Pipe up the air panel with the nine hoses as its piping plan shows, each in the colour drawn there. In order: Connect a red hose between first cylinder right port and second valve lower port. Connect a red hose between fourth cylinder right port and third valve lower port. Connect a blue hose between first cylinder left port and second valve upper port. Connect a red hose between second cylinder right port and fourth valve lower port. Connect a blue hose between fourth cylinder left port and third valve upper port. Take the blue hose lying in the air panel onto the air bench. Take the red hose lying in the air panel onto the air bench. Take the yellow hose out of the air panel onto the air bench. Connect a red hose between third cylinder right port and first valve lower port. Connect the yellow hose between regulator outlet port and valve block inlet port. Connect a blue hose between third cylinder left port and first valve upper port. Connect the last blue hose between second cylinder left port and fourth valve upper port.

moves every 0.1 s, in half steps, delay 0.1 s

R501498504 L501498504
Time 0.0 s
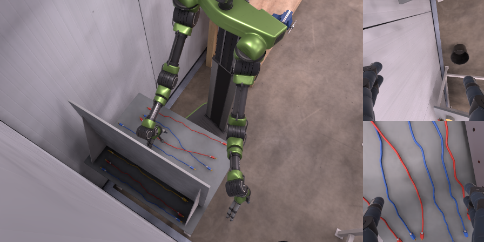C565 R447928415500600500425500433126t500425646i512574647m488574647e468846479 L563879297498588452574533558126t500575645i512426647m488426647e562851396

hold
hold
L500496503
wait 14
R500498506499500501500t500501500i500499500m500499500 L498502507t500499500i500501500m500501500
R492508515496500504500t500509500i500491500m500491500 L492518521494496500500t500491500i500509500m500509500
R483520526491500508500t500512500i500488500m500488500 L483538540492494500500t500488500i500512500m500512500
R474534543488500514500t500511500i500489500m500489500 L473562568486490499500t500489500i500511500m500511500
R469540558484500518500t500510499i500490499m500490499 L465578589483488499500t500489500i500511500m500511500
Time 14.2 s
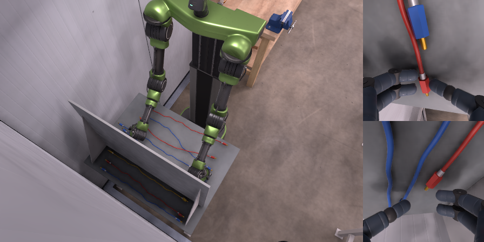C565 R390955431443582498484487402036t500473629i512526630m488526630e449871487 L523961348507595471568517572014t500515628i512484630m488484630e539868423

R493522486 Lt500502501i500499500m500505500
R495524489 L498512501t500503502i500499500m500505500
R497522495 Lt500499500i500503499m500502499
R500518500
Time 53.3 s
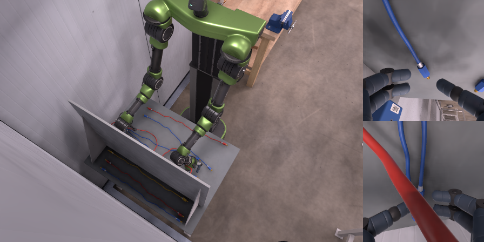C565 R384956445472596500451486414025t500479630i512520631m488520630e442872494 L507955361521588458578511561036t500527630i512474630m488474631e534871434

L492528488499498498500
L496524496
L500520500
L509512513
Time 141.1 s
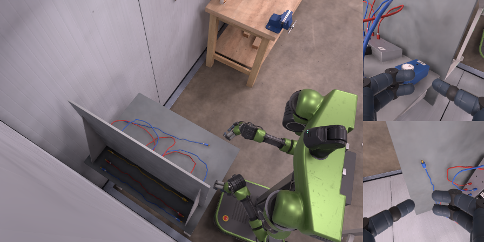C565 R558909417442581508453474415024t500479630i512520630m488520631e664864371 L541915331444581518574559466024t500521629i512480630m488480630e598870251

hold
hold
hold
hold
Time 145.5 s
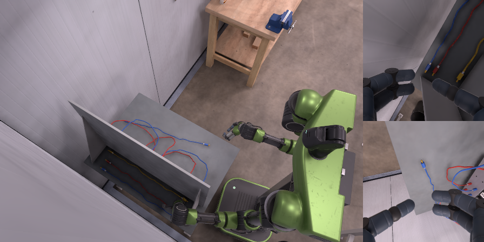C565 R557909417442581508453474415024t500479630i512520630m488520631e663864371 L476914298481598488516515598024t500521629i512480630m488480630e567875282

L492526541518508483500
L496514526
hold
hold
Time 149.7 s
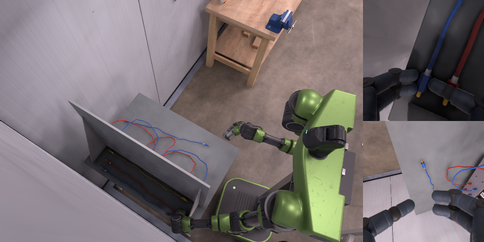C565 R557909417442581508453474415024t500479630i512520630m488520631e663864371 L480961291489599489527513595013t500515628i512484630m488484631e562874281

Lm500499500
Li500505500
Li500505500
L504502501i500505500
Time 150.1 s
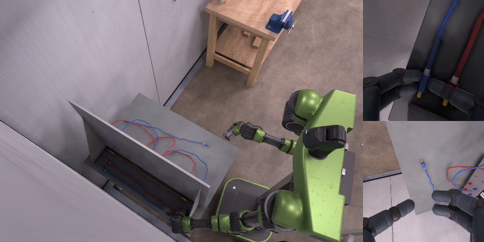C565 R557909417442581508453474415024t500479630i512520630m488520631e663864371 L480961291489599489527513595011t500515628i512489631m488484631e562874281

L504500501t500493497i500505497m500506497
L504498501t500485490i500510492m500513493
L502494500t500479484i500515488m500517490
L502488500t500482486i500516488
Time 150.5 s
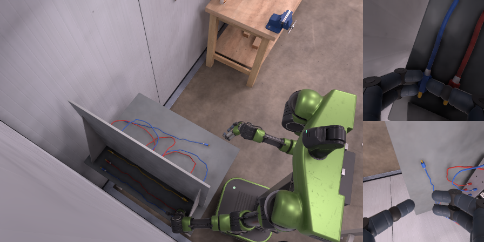C565 R557909417442581508453474415024t500479630i512520630m488520631e663864371 L480961291489599489527514595006t500511626i512490631m488487629e563874281

L502484500t500484489i500518488m500515492
L502480500t500488493i500515490m500512494
L502476500t500489494i500514491m500510495
L502470500
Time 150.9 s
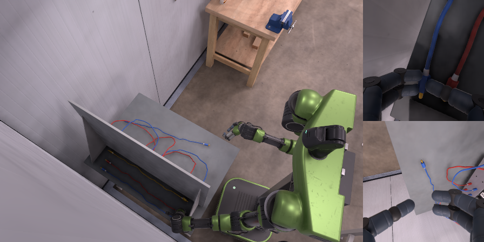C565 R557909417442581508453474415024t500479630i512520630m488520631e663864371 L480959291489599489527514595005t500511626i512490631m488487630e564874281

L502462500
L502454500
L502450500
L502462500
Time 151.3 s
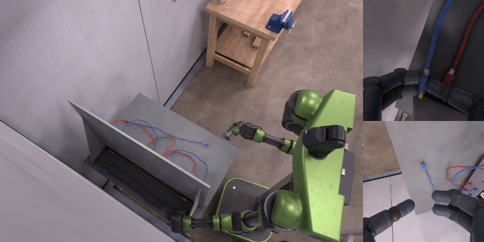C565 R557909417442581508453474415024t500479630i512520630m488520631e663864371 L480953291489599489527514595005t500511626i512490631m488487630e565875281

hold
Lt500489495i500514490
L502496500
hold
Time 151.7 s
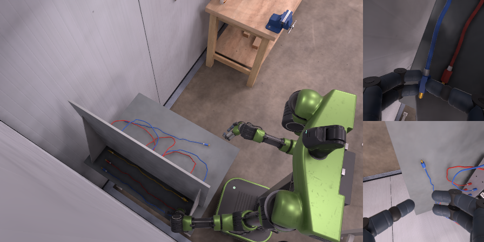C565 R557909417442581508453474415024t500479630i512520630m488520631e663864371 L480950291489599489527514595005t500511626i512490631m488487630e566875281

hold
L495484505500502502500
L488468509499504504500i500515489
L477444516498506509500
L470424520499508511500
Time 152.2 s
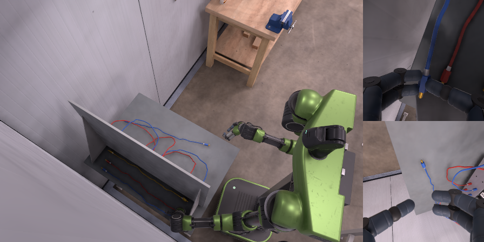C565 R557909417442581508453474415024t500479630i512520630m488520631e663864371 L480948291489599489528514595005t500511627i512490631m488487630e566875281

L465406525499508513500
L459394527500510515500
L457382527499510519500
L457372527499510521500
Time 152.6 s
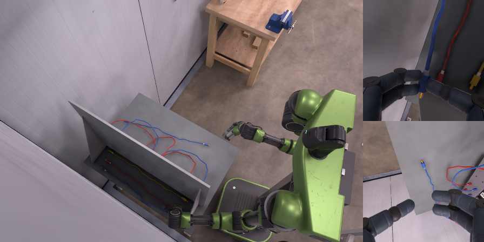C565 R557909417442581508453474415024t500479630i512520630m488520631e663864371 L474935295482598488531517594005t500511627i512490631m488487630e565875282

L459366525499508521500
L459362525500506523500i500516488
L460362520500506523500t500488493i500517486m500512493
L461360518500504525500
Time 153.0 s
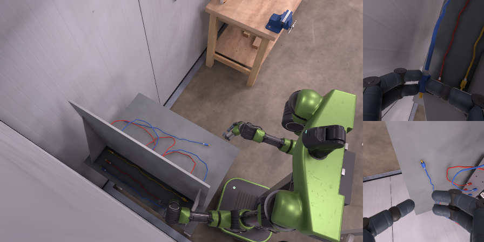C565 R557909417442581508453474415024t500479630i512520630m488520631e663864371 L466914299470595489533521592005t500511627i512490631m488487630e562874283

L463360517500504527500
L465358517501502529500
L469358516501502529500
L470356514503502530500
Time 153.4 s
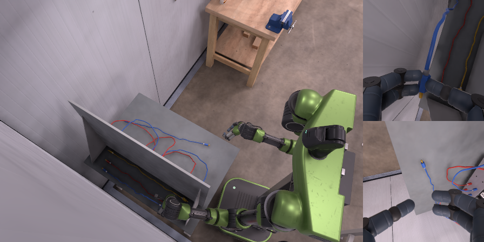C565 R557909417442581508453474415024t500479630i512520630m488520631e663864371 L459889302455589490531526591005t500511627i512490631m488487630e555872284

L472356513503502530500
L474360513504502532500
L480378509503502528500
L485400508504500524500t500489495m500511494
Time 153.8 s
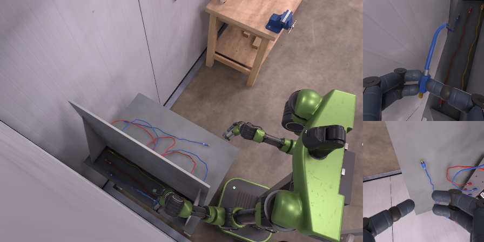C565 R557909417442581508453474415024t500479630i512520630m488520631e663864371 L454869304442581492528529591005t500511627i512490631m488487630e550870285

L489416505505500519500t500490496i500516487m500510495
L491426504504500517500
L492432502504500516500
L494440501503500514500
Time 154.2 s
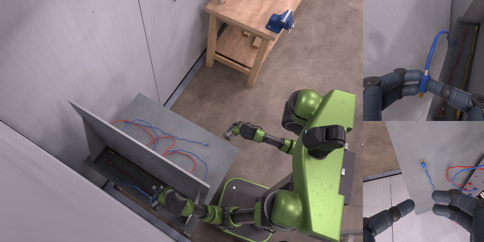C565 R557909417442581508453474415024t500479630i512520630m488520631e663864371 L451854306433574493525531592005t500511627i512490631m488487630e545868286

L496446501503500514500
L496450501503500514500
L498452500503500512500i500517486
L498450500503500512500
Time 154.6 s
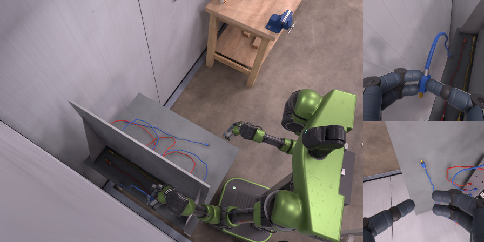C565 R557909417442581508453474415024t500479630i512520630m488520631e664864371 L450845306428569495523531592005t500511627i512490631m488487630e541867286

L498450499503502512500
L498450499501502512500
L500450498501500512500
L500450498503500514500
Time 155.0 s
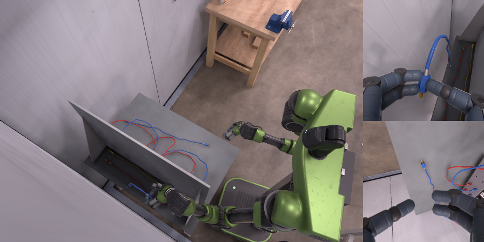C565 R557909417442581508453474415024t500479630i512520630m488520631e664864371 L449837306424564496521531593005t500511627i512490631m488487630e538865286

L500450498503500514500
L500450498503500514500
L499442496503500514500
L499436496504500516500
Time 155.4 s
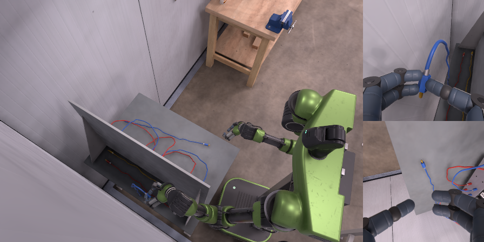C565 R557909417442581508453474415024t500479630i512520630m488520631e664864371 L448829306419559497519531593005t500511627i512490631m488487630e536864286

L499430496504502517500
L501424496503502520500t500491496i500517485
L502402493504502524500t500488494i500518483m500512493
L504382491505502530500t500486492i500520481m500513492
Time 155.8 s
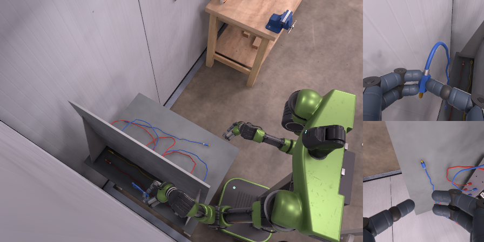C565 R557909417442581508453474415024t500479630i512520630m488520631e664864371 L448819305414552499517531594005t500511627i512490631m488487630e531861286

L506364490504502534500t500484490i500521480m500515491
L508358492505502536500t500485491
L513354493505502536500
L515354494505502538500
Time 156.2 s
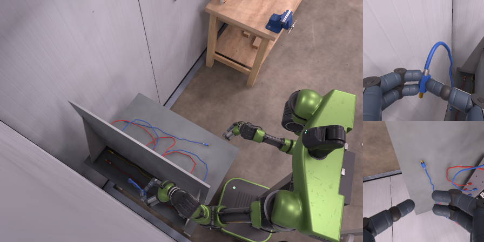C565 R557909417442581508453474415024t500479630i512520630m488520631e664864371 L448799304407537501513531594005t500511627i512490631m488488630e523855285

L519354495503502538500
L522354497503502538500
L526356496503502538500
L528356495505500538500
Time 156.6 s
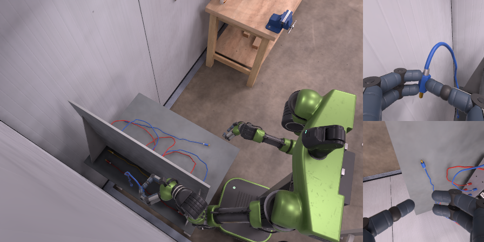C565 R557909417442581508453474415024t500479630i512520630m488520631e664864371 L450772303401515502507531595005t500511627i512490631m488488630e510843285

L532358494505500538500
L535360493505500536500
L535368493504500534500
L535382493503500530500
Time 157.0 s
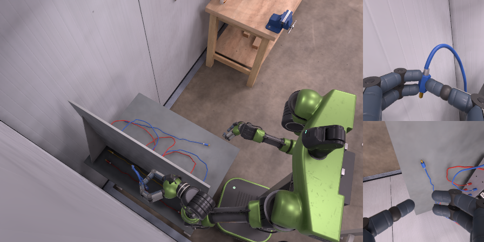C565 R557909417442581508453474415024t500479630i512520630m488520631e664864371 L454752302400497503502530595005t500511627i512490631m488488630e504834284

L530406495504500526500
L524430496503500520500t500485492i500522479
L516456498
hold
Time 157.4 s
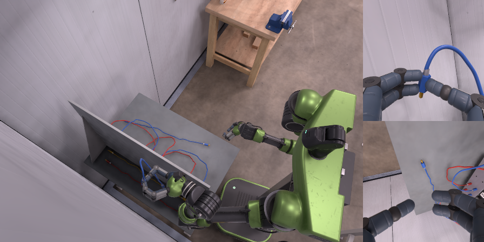C565 R557909417442581508453474415024t500479630i512520630m488520631e664864371 L458736301401483502498528596005t500511627i512490631m488488630e498825283

hold
hold
hold
hold
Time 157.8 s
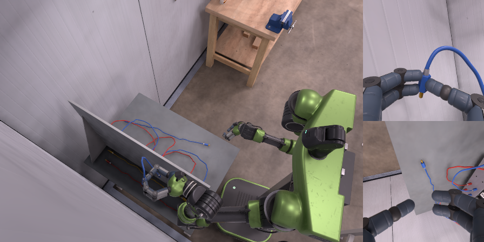C565 R557909417442581508453474415024t500479630i512520630m488520631e664864371 L459733301402480502497527596005t500511627i512490631m488488630e498823283

hold
L506498500
L508498500
hold
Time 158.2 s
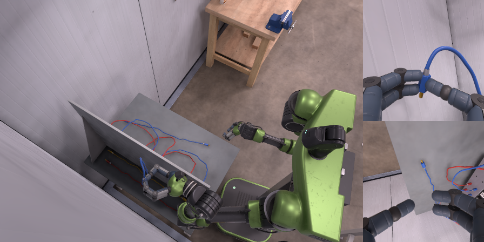C565 R557909417442581508453474415024t500479630i512520630m488520631e664864371 L459733301402480502497527596005t500511627i512490631m488488630e498823283

hold
hold
hold
Lt500486493i500522478
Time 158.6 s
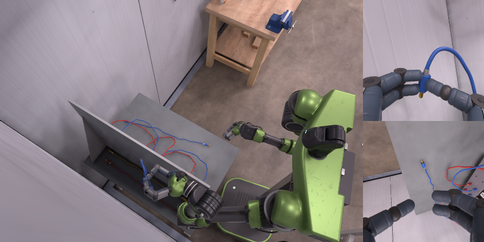C565 R557909417442581508453474415024t500479630i512520630m488520631e664864371 L460733301402480502497527596005t500511627i512490631m488488630e497823283

hold
hold
hold
hold
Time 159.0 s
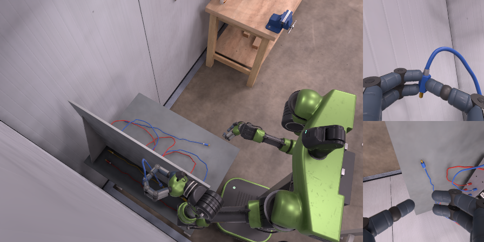C565 R557909417442581508453474415024t500479630i512520630m488520631e664864371 L460733301402480502497527596005t500511627i512490631m488488630e497823283

hold
hold
hold
hold
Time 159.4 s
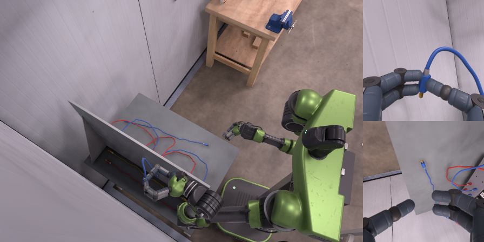C565 R557909417442581508453474415024t500479630i512520630m488520631e664864371 L460733301402480502497527596005t500511627i512490631m488488630e497823283

hold
hold
Li500522477
hold
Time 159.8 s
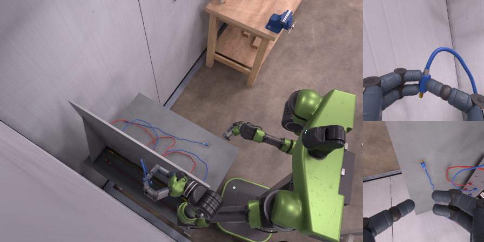C565 R557909417442581508453474415024t500479630i512520630m488520631e664864371 L460733301402480502497527596005t500511627i512490631m488488630e497823283

hold
hold
hold
hold
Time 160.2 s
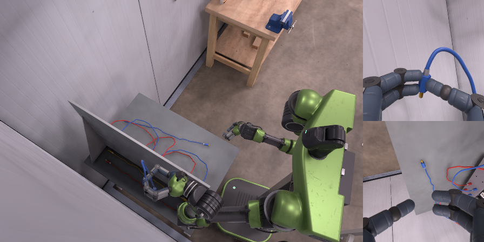C565 R557909417442581508453474415024t500479630i512520630m488520631e664864371 L460733301402480502497527596005t500511627i512490631m488488630e497823283

hold
hold
B498497504
B491490515
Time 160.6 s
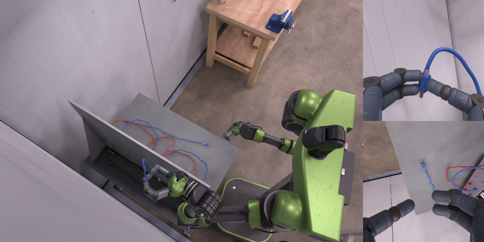C565 R557909417442581508453474415024t500479630i512520630m488520631e664864371 L460733301402480502497527596005t500511627i512490631m488488630e497823283

B483479531
B475469545
B470460556
Lt500489496m500513493 B465454565
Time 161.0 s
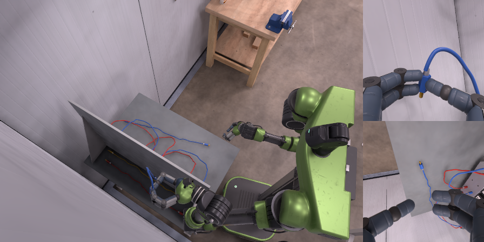C565 R557909416442581503460475412024t500479630i512520630m488520631e669864379 L469734292402481494489527596005t500511627i512490631m488488630e510823279

Lt500491498i500520479m500511494 B463450570
Lt500492498i500519480m500510494 B462450571
Lt500492498i500518481m500509495 B464452568
Lt500491496 B467456563
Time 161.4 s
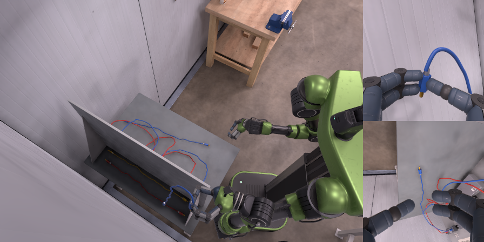C565 R564908418442581489481474405024t500479630i512520630m488520631e679864409 L507732278406480472468527591006t500513629i512490630m488488630e551823272

B472463553
Lt500489494m500508495 B478472541
B486483526
B494492512
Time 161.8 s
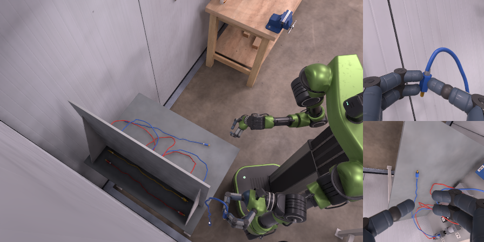C565 R566909419444581482494474404024t500479630i512520630m488520631e681864423 L528732274411480460456528585007t500514630i512491629m488489630e569823273

B496493507
Lt500488494i500517484m500507496 B493484512
B488471521
B483459530
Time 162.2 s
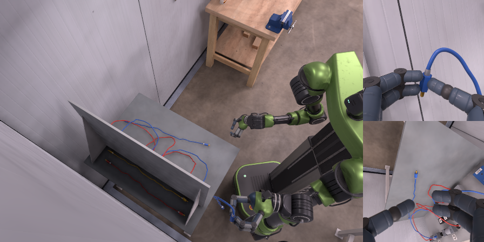C565 R565909419445581480499475403024t500479630i512520630m488520631e681864433 L533734270412481456452527583007t500514630i512491629m488489630e578823277

B479450536
B476444540
B476441543
B477442543
